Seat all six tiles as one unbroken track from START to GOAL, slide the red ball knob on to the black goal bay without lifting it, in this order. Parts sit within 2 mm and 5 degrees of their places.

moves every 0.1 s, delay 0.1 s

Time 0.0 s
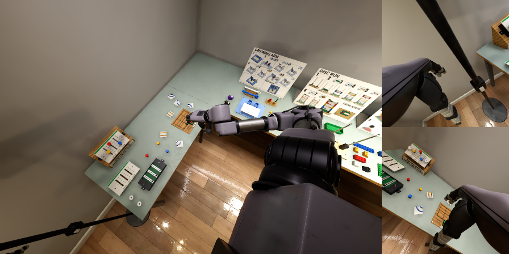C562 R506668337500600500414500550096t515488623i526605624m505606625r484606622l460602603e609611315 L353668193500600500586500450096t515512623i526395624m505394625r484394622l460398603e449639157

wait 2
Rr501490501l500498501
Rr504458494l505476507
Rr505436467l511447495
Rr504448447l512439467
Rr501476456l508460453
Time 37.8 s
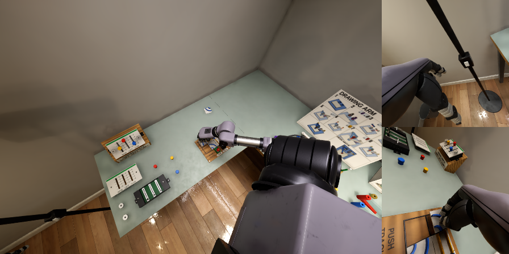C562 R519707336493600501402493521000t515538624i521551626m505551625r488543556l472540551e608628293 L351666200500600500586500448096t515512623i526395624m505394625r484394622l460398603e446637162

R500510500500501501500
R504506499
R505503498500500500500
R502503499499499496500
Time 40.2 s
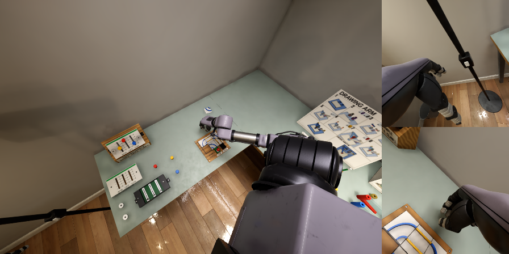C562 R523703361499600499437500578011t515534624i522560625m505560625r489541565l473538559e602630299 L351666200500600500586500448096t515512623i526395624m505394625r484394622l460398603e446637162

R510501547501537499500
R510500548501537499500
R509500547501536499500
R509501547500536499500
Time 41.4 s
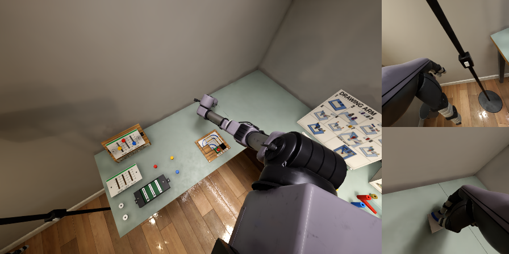C562 R532707405499600500548500588011t515534624i522560625m505560625r489540565l473538559e562638315 L351666200500600500586500448096t515512623i526395624m505394625r484394622l460398603e446637162

hold
hold
R501509499500499499500
R501518499500498499500
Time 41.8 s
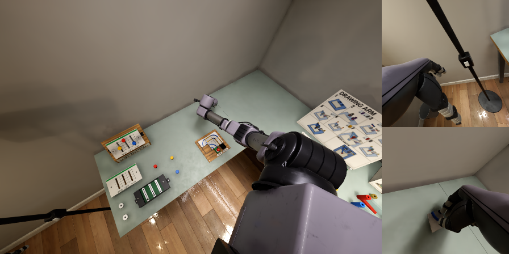C562 R532707405500600500548500588011t515534624i522560625m505560625r489540565l473538559e562638315 L351666200500600500586500448096t515512623i526395624m505394625r484394622l460398603e446637162

R500518499
R500513500t500502500i500499500m500499500
R500507500t500505500i500496500m500496500
hold
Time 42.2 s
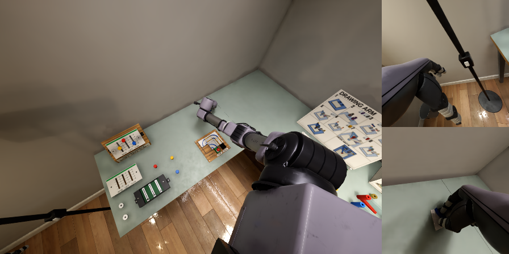C562 R533713405501600500547500588010t515534624i522560625m505560625r489540565l473538559e558639314 L351666200500600500586500448096t515512623i526395624m505394625r484394622l460398603e446637162

Rt501505500i500496500m500496500
Rt501506500i500496500m500501500
Rt501507499i500495500
R501501498t501504499i500499500m500498499
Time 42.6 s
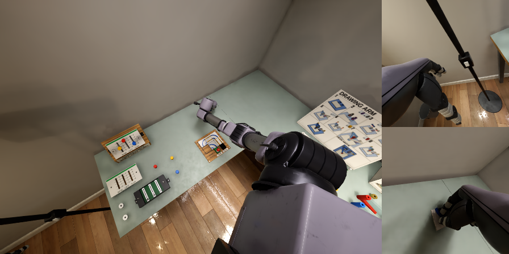C562 R532713405501600500547500589004t514538625i521556625m505557626r489540565l473538559e558639314 L351666200500600500586500448096t515512623i526395624m505394625r484394622l460398603e446637162

R501496498t501507497i500498498m500495498r500500499l500500499
R501489496t501508497i500496498m500494498r500500497l500500497
R499480486500498500500
R497476471499497500500t501508497i500495498r500500497
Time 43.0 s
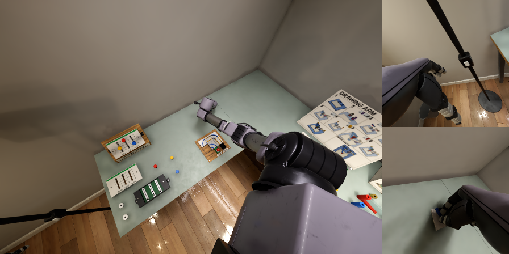C562 R533711404501600500547500588001t515540624i521556625m505556625r489541564l473538558e560639314 L351666200500600500586500448096t515512623i526395624m505394625r484394622l460398603e446637162

R497481453499495501500r500500497l500500498
R496487443498494501500l500500498
R496495438497494501500r500500497l500500498
R495499437498494500500r500501497l500501498
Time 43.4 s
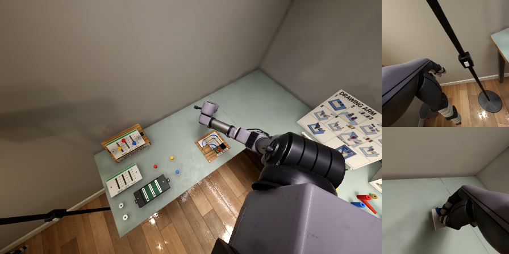C562 R531703384500600499540501592000t515540624i521556625m505556625r489541560l473538555e580641301 L351666200500600500586500448096t515512623i526395624m505394625r484394622l460398603e446637162

R496501436498494500500
R497501436497494501500r500501498l500501498
R497501437497493501500
R497502437498493501500t500508498r500501498l500501498
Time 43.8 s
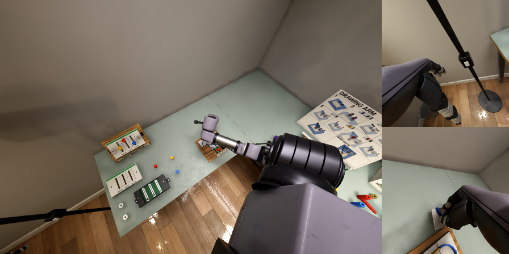C562 R529703361500600497533503594000t515540624i521556625m505556625r488542558l473539553e586644288 L351666200500600500586500448096t515512623i526395624m505394625r484394622l460398603e446637162

R495505436498494501500
R494507439498494501500
R494509451498495501500
R496510465498496501500
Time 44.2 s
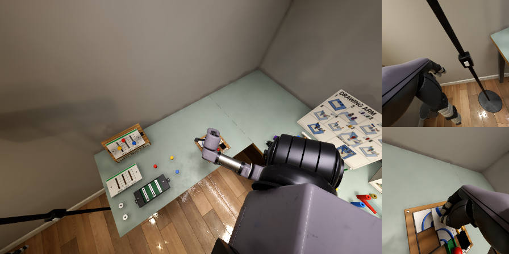C562 R527704335499600495524505597000t514540624i521556625m505556625r488542556l472540551e586646263 L351666200500600500586500448096t515512623i526395624m505394625r484394622l460398603e446637162

R498507481
hold
hold
hold
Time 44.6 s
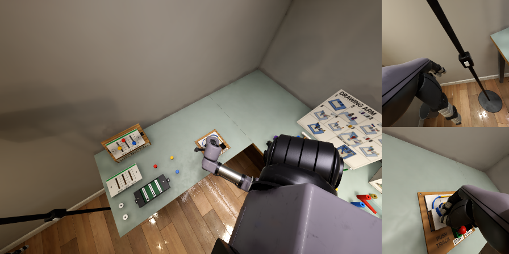C562 R526707325499600493520507598000t514540624i521556625m505556625r488543556l472540551e585646252 L351666200500600500586500448096t515512623i526395624m505394625r484394622l460398603e446637162

R499505500500497500500
R498510499500495499500
R499512499499496499500
R499509500
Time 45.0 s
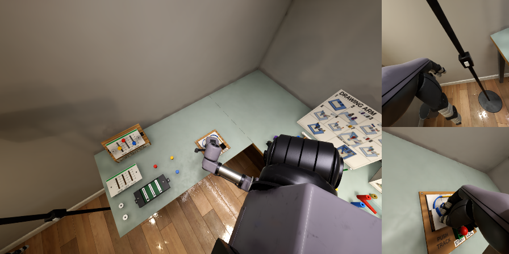C562 R526709325499600493517507598000t514540624i521556625m505556625r488543556l472540551e585646252 L351666200500600500586500448096t515512623i526395624m505394625r484394622l460398603e446637162

R501506504500499500500
R501503506501500500500
R501502503504500499500
R499503499507500499500t501507498i500498500
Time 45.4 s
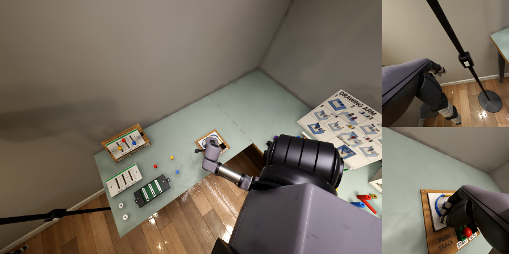C562 R526712326500600493515507599000t514539625i521554624m505554624r488543556l472540551e585646253 L351666200500600500586500448096t515512623i526395624m505394625r484394622l460398603e446637162

R499502497506500499500t501503499i500500501m500501500
R500501497t500501500i500501500
Rt500499500i500501499m500501500
Rt500499500i500501499m500501500
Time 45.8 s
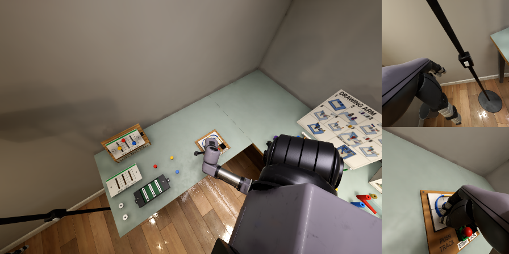C562 R526712326501600500515500599001t514539625i521555625m505555625r488543556l472540551e583646250 L351666200500600500586500448096t515512623i526395624m505394625r484394622l460398603e446637162

Rt500498500i500501500m500501500
Rt500496500i500503500m500503500
Rt500495500i500503500m500503500
Rt500495500
R500500499t500495500i500500501
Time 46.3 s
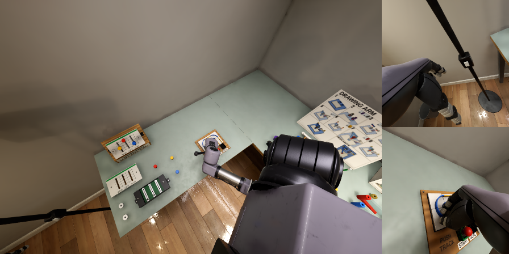C562 R526712325501600500515500599007t514536624i522559624m505557624r488543556l472540551e583646250 L351666200500600500586500448096t515512623i526395624m505394625r484394622l460398603e446637162

R500492499i500498500m500503501
R502482499
R510475498500498500500i500499499m500501500r500499504l500499503
R519474497500495500500t501499500i500504500m500502500r500498506l500499504
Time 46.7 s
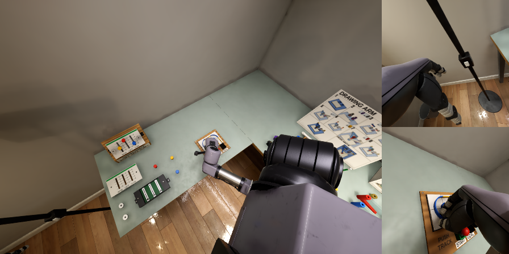C562 R526709325501600500515500599011t514532624i521558625m505560625r488543556l472540551e584645249 L351666200500600500586500448096t515512623i526395624m505394625r484394622l460398603e446637162

R531481494500493500500t501496500i501508501m500505500r500498508l500499504
R536491493500492501500t501492500i501511501m500509500l500499505
R532498493500493501500t500491500i501510501m500509501r500500504
R522500495500495501500t500494500l500499503
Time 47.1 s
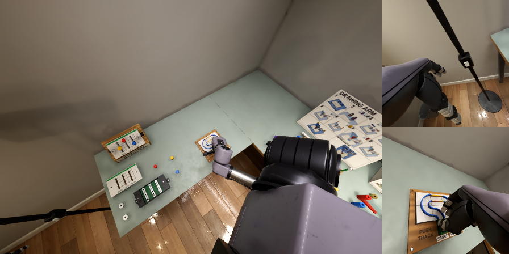C562 R537701323501600500506500600021t515529624i522564625m505565625r489540563l473538556e600637249 L351666200500600500586500448096t515512623i526395624m505394625r484394622l460398603e446637162

R510501497r500500502
Rm500501500l500500501
Rl500500501
R500500500
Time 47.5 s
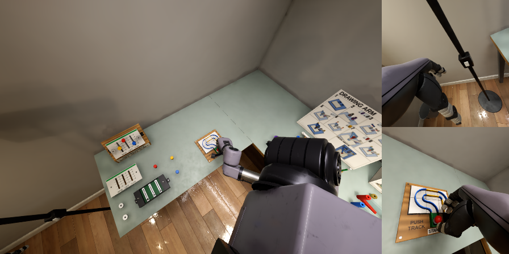C562 R543701321500600500502500600033t515523624i523571626m505571626r489540566l473538559e607632250 L351666200500600500586500448096t515512623i526395624m505394625r484394622l460398603e446637162

R500501500
R500508499
R499516499500500499500t500502500i500498500m500498500
R499518499t501504499i500497499m500498499
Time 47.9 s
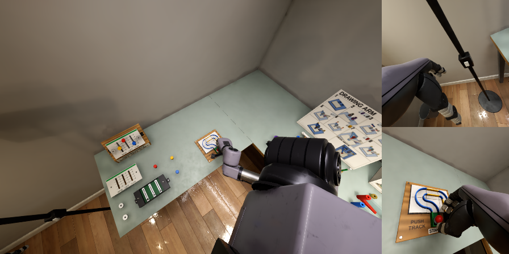C562 R543703321500600500502500600033t515523624i523571626m505571626r489540566l473538560e607632250 L351666200500600500586500448096t515512623i526395624m505394625r484394622l460398603e446637162

R500515500t500501500i500498500m500498500
R501509501
R500505501t500499500
hold
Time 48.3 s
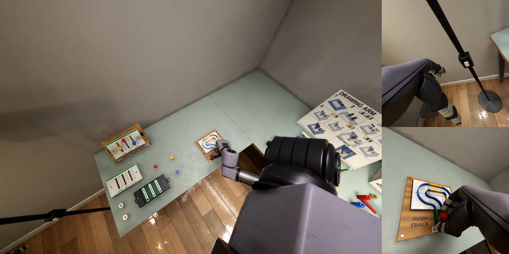C562 R543708321501600500502500600030t515524624i522569626m505569625r489540566l473538560e604634249 L351666200500600500586500448096t515512623i526395624m505394625r484394622l460398603e446637162

hold
Ri500497500m500498500
Rt500504501i499494500m500495500
Rm500495500
Rm500495500
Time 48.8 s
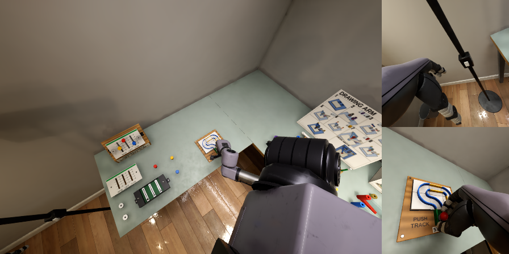C562 R543709321501600500502500600023t515527625i522564626m505565626r489540566l473538560e604634249 L351666200500600500586500448096t515512623i526395624m505394625r484394622l460398603e446637162

Rt500501500m500499500
Rt500506498i500497499m500497499r500500499l500500499
Rt500502500i500498500m500498500r500499500l500499500
Rt500505500i500497500m500496500r500499500l500500501
Rt500502500i500499500m500499500l500500501
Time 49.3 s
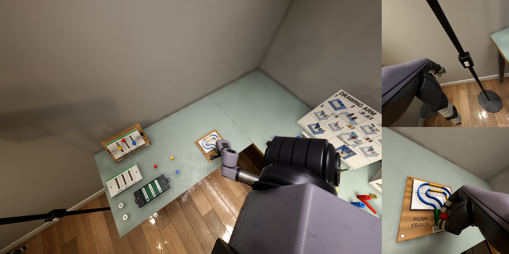C562 R543709321501600500502500600017t515530624i522562625m505562625r489540566l473538559e604634249 L351666200500600500586500448096t515512623i526395624m505394625r484394622l460398603e446637162

Rt501508497i500496498m500497498r500501498l500501498
Rt501513496i500494498m500495497r500500497
Rt501513496m500494497r500500497
Ri499493498m500493497r500500497l500500498
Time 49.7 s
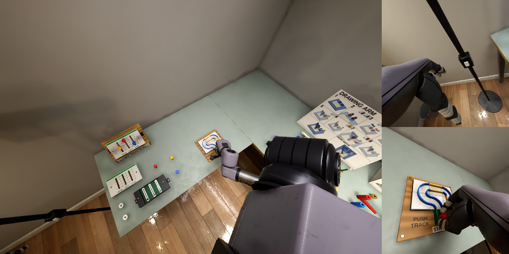C562 R543709321501600500502500600014t515532624i522560625m505561625r489540564l473538558e604634249 L351666200500600500586500448096t515512623i526395624m505394625r484394622l460398603e446637162

Rt501512497r500500497l500500498
Rr500500497l500500498
R500500500501500501500t501513496r500500497l500500498
R500500501505500503500
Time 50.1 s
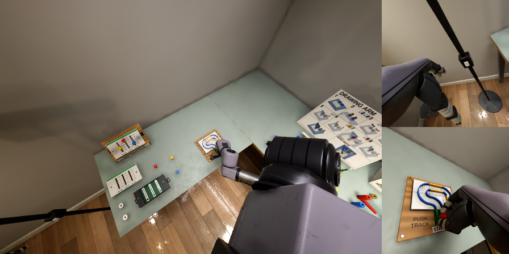C562 R543709321501600500502500600013t515532624i522560625m505561625r489540561l473538556e604634249 L351666200500600500586500448096t515512623i526395624m505394625r484394622l460398603e446637162

R499500502508500505500r500501497l500500498
R497500504510500507500
R495499506509500506500l500501498
R494500508505500504500r500501499l500501498
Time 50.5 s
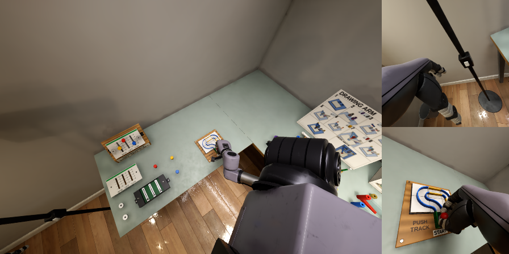C562 R542709323494599510502490599013t515532624i522560625m505561625r488541557l473538554e605633248 L351666200500600500586500448096t515512623i526395624m505394625r484394622l460398603e446637162

R493500510
R494500511498500503500
R494499511495499505500r500502499l500501499
R493499510493499505500
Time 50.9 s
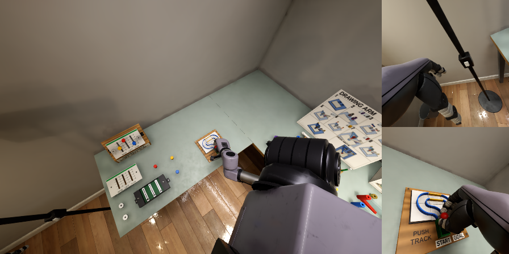C562 R539709327489599512503488599013t515533624i522560625m505561625r488542556l473539552e606634253 L351666200500600500586500448096t515512623i526395624m505394625r484394622l460398603e446637162

R491500509492499504500
R490500506491500502500
R489499504491500501500
R488500502491499499500
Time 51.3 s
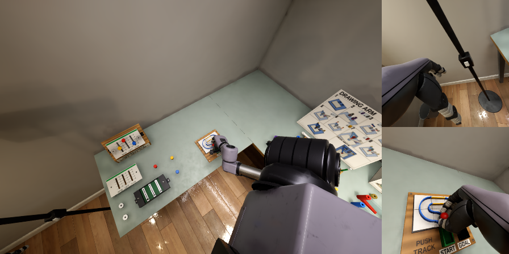C562 R535708330483599500502500600013t515533624i522560625m505561625r488543556l472540551e605635260 L351666200500600500586500448096t515512623i526395624m505394625r484394622l460398603e446637162

R487500500492499498500
R488500496498500499500
R490500493505500501500
R491501492508500502500
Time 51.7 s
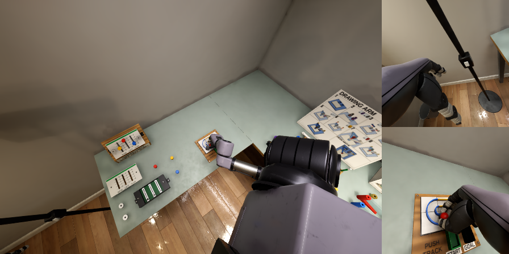C562 R531708329485599493502507600013t515533624i522560625m505561625r488543556l472540551e602638261 L351666200500600500586500448096t515512623i526395624m505394625r484394622l460398603e446637162

R489500495509501501500
R488500499509501499500
R487500500509501497500
R489500504508501495500
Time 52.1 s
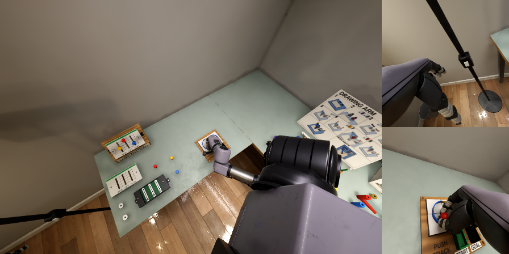C562 R526709328484599505503495600013t515533624i522560625m505561625r488543556l472540551e596640252 L351666200500600500586500448096t515512623i526395624m505394625r484394622l460398603e446637162

R489500506507501494500
R491500508505500493500
R492500509504500492500
R495500510502501491500
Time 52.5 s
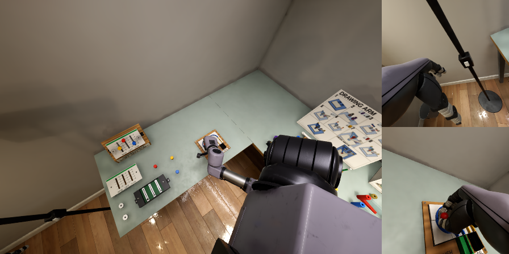C562 R522709330493599515503485599013t515533624i522560625m505561625r488543556l472540551e588644250 L351666200500600500586500448096t515512623i526395624m505394625r484394622l460398603e446637162

R497500511500501491500
R499500512499501491500
R501500512497501491500
R503500511495501492500
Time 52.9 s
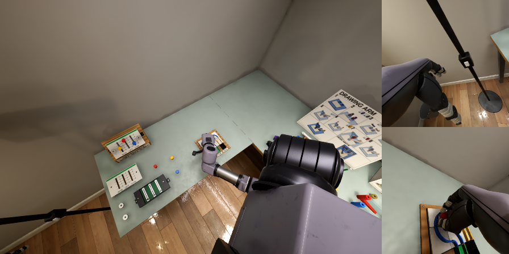C562 R521709335506599516502484599013t515533624i522560625m505561625r488543556l472540551e581647254 L351666200500600500586500448096t515512623i526395624m505394625r484394622l460398603e446637162

R505499511495500494500
R509499510496500496500
R512499508
R512500508
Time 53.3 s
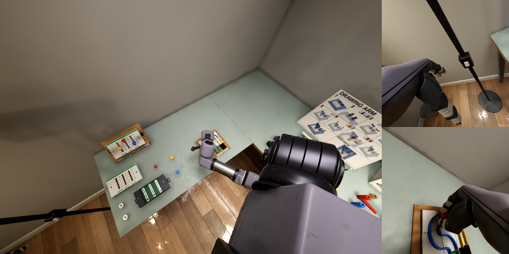C562 R524709339514598510501490599013t515533624i522560625m505561625r488543556l472540551e580648260 L351666200500600500586500448096t515512623i526395624m505394625r484394622l460398603e446637162

R512501508
R511500508
R512499508
R512500508
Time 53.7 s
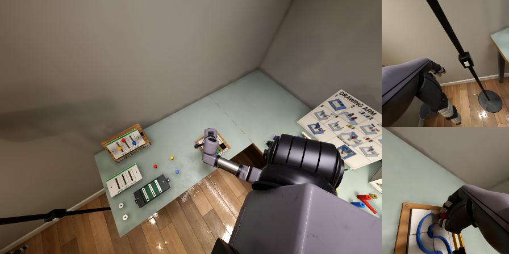C562 R529708343515598509501491600013t515533624i522560625m505561625r488543556l472540551e586646265 L351666200500600500586500448096t515512623i526395624m505394625r484394622l460398603e446637162

R513500509
R512500509497501499500
R511500508493501497500
R510500506491501498500
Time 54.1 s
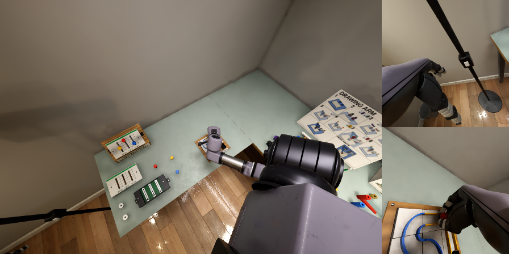C562 R534709346515599508502492600013t515533624i522560625m505561625r488543556l472540551e590645269 L351666200500600500586500448096t515512623i526395624m505394625r484394622l460398603e446637162

R511500503491500499500
R513500500491501501500
R512499498492501503500
R511499497492501505500
